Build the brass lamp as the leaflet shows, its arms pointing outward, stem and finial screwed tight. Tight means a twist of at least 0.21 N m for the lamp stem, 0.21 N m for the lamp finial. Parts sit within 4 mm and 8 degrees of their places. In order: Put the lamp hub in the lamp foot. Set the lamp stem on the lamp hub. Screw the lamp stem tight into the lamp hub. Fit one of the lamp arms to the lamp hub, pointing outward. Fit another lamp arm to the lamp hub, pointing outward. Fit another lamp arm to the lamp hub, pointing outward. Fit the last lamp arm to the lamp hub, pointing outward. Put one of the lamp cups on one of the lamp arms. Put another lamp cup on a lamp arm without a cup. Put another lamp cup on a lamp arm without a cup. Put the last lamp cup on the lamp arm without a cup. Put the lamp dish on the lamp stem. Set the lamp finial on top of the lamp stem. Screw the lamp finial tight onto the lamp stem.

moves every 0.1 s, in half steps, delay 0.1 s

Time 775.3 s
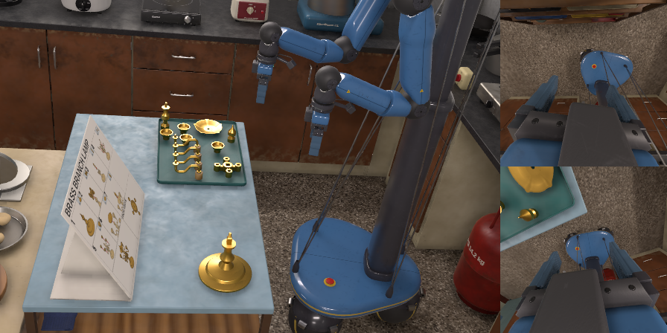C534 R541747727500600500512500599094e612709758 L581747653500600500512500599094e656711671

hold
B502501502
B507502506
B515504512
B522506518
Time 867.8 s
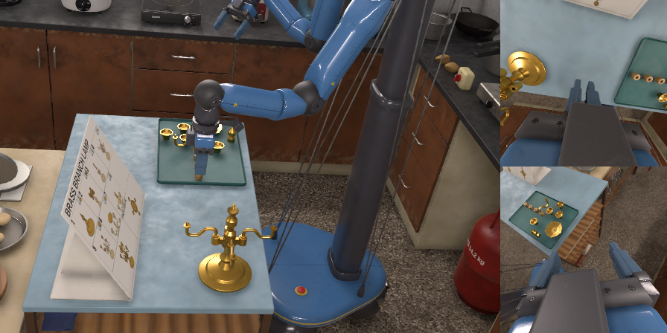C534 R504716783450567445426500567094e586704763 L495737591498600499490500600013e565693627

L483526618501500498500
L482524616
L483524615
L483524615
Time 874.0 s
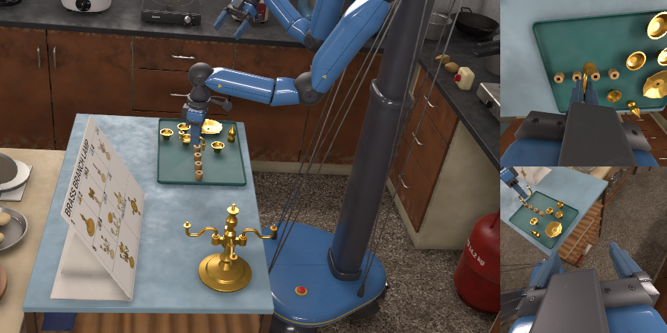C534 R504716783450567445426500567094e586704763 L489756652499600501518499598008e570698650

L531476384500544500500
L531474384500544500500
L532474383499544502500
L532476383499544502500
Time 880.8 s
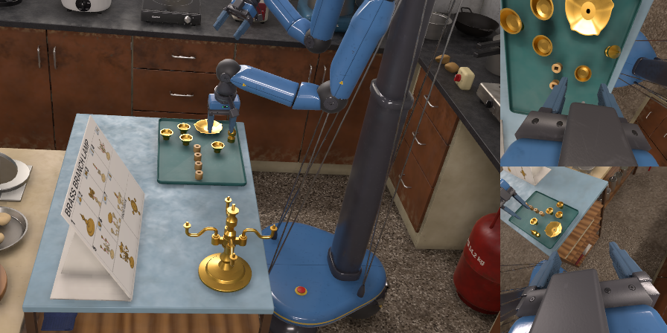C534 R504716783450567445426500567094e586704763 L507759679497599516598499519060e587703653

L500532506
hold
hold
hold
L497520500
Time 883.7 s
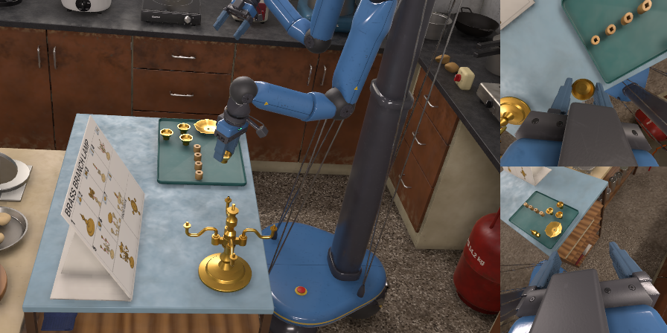C534 R504716783450567445426500567094e586704763 L511742617485598510556500583043e591703644

L508452386498458499500
L510454384498458499500
L510454384500458500500
L508452383500460500500
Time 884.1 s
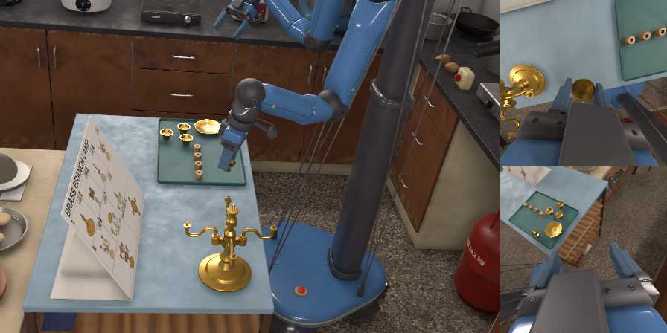C534 R504716783450567445426500567094e586704763 L513732592483598505527500596043e583701635

L510452384498460499500
L511452386498460499500
L511452386499460502500
L511452386499458502500
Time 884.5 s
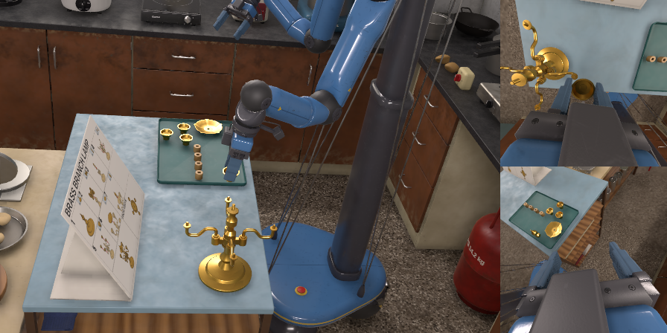C534 R504716783450567445426500567094e586704763 L515722567483598499497500600043e576695620

L510454387498458499500
L508456386498460499500
L509462382499458502500
L511474383499458502500
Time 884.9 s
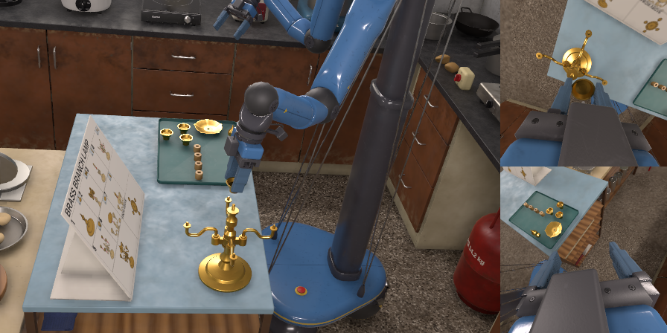C534 R504716783450567445426500567094e586704763 L517712541484598494466500594043e570685604

L511500389499460502500
L509528400497464500500
L507562430498476499500
L504582459499486502500
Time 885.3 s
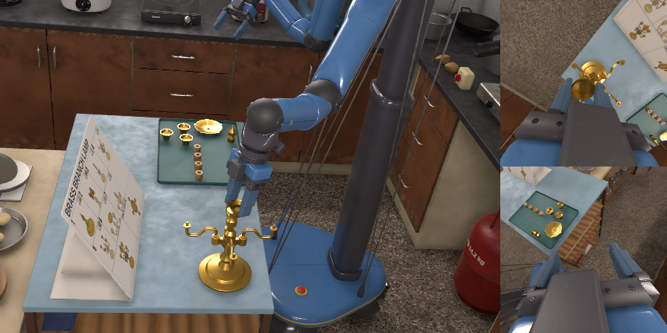C534 R504716783450567445426500567094e586704763 L520712516486598489439500579043e568672590

L502578483
L500558497497498500500
L497532503
L497510503
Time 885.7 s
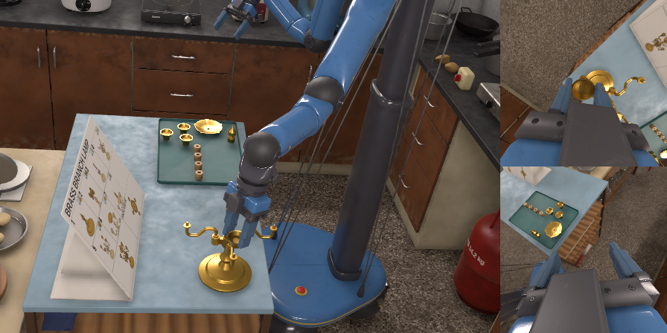C534 R504716783450567445426500567094e586704763 L520728511487598488434500575043e568669587

hold
hold
L502500501
L502504501
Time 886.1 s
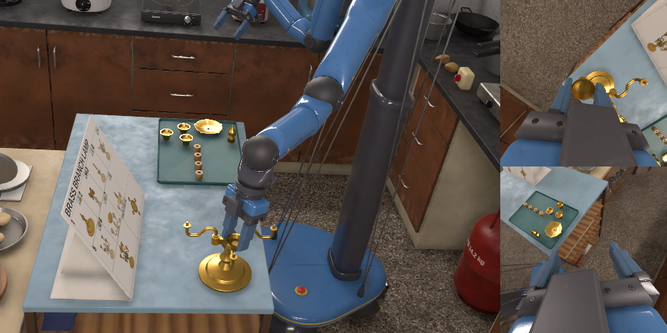C534 R504716783450567445426500567094e586704763 L520729511487598487434501575043e568669587

L500508500
L500508500502500501500
L501508498
L501508498
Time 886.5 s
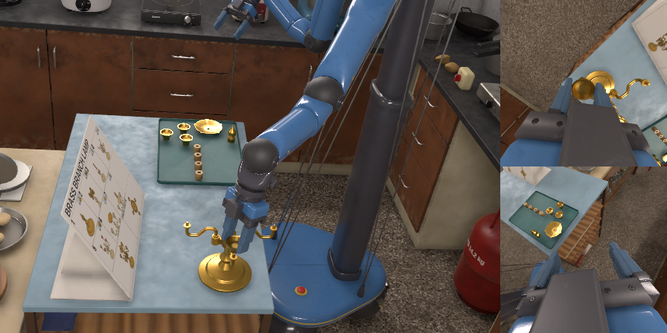C534 R504716783450567445426500567094e586704763 L520731511486598488434500575043e568669587

L500508500
L500508500
L500510500
L500510500
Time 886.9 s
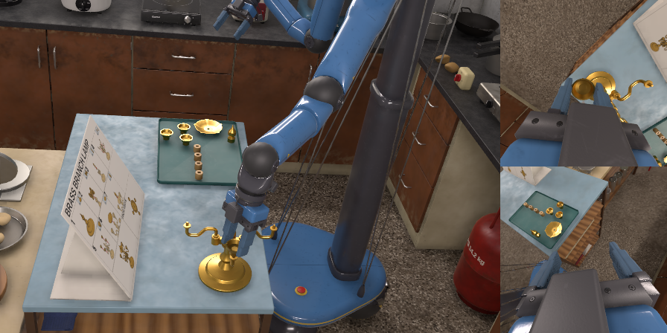C534 R504716783450567445426500567094e586704763 L520733511486598488434500575043e568669587

L500508503
L500508503
L500510500
hold
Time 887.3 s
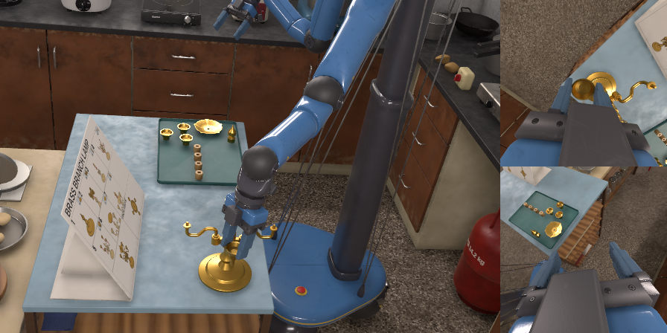C534 R504716783450567445426500567094e586704763 L520735511486598488434500575043e568669587

L502502501501500498517
hold
hold
hold
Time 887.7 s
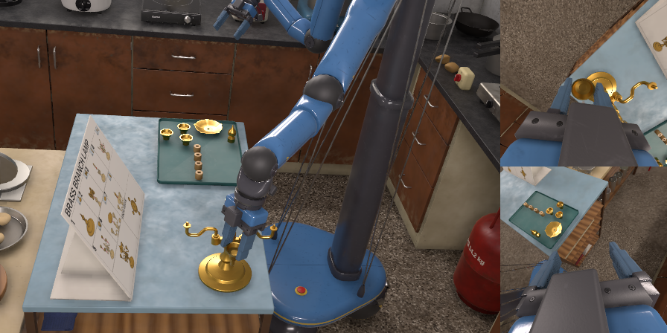C534 R504716783450567445426500567094e586704763 L520736511487598489434500575051e567668586

L500500500
hold
hold
L500498500
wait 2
L500470500
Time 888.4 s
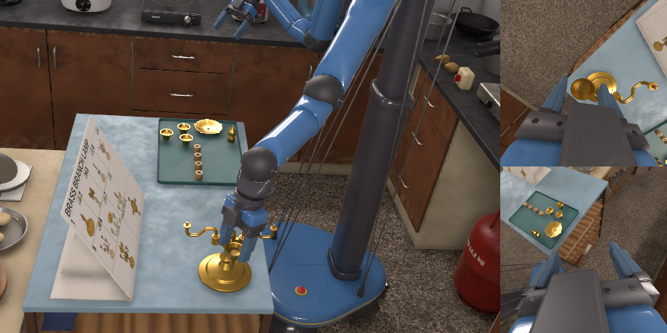C534 R504716783450567445426500567094e586704763 L520736511487598489434500575060e567668586

L499440504
L496418520500502500500
L492410540501504498500
L487428568501508498500
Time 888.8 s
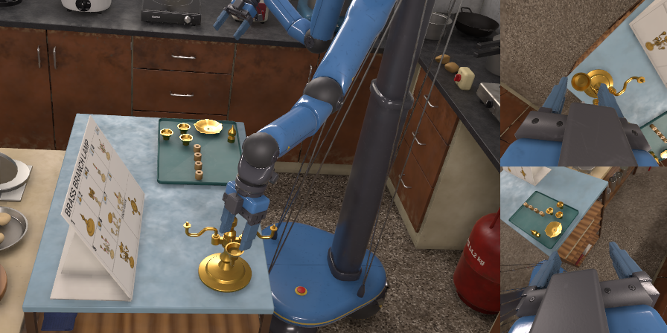C534 R504716783450567445426500567094e586704763 L520725512487598488434500575060e568670588

L479456592501510498500
L476486608503510497500
L475506613504512495500
L473522614505512497500
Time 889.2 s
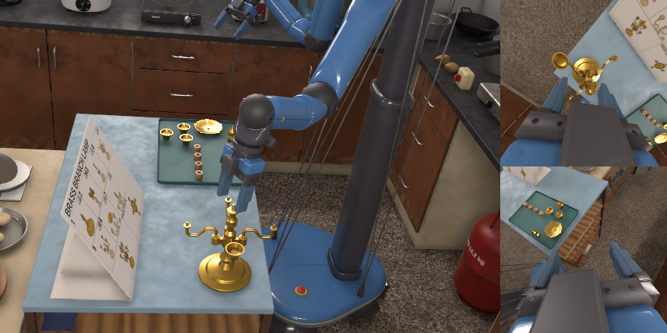C534 R504716783450567445426500567094e586704763 L516714531487599490439500579060e567680599

L473530611504512498500
L475534613503512497500
L475534613503512497500
L474534610503512497500
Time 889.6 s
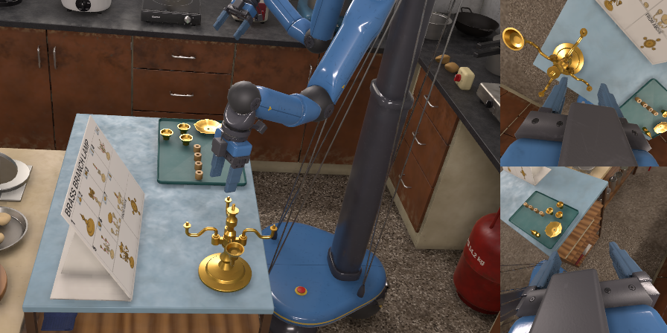C534 R504716783450567445426500567094e586704763 L510719556489599493447500585060e569689614

L474534610503512497500
L474534610503510497500
L474534610503510497500
L474532610503512497500
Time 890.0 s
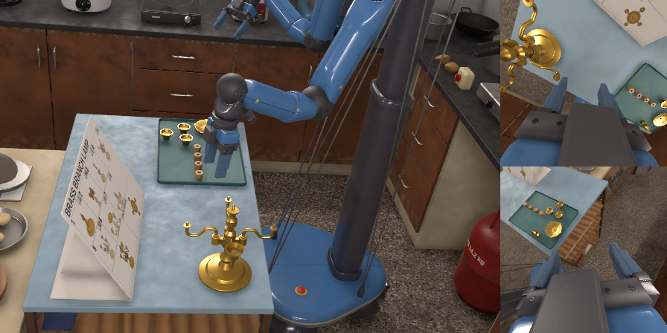C534 R504716783450567445426500567094e586704763 L504727580490599495454500589060e571695627

L474532610503512497500
L476532608501512498500
L476534608501512498500
L476534608503512497500
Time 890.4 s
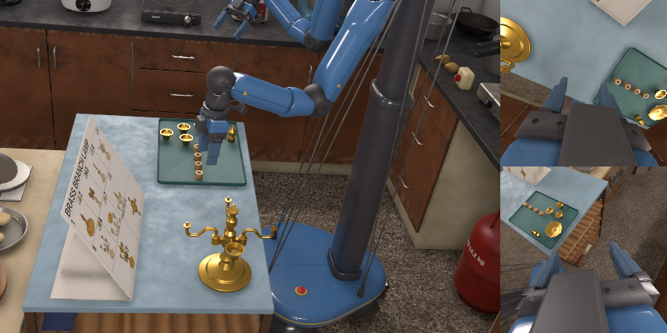C534 R504716783450567445426500567094e586704763 L499734604492600496462501593060e574698637

L477534610503512497500
L476532608503510497500
L473532608503510497500
L473532608501512498500
